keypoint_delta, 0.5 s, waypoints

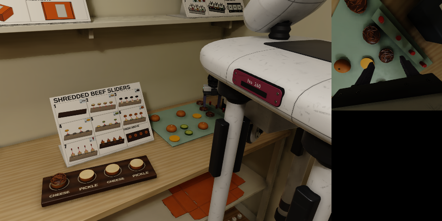R 282 595 1321, 0 100 1, 100 0 -2, 71. Base. Camera 673, 1 43 90, 100 -2 0

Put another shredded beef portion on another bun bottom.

R497554497505501500496500500 B500500500
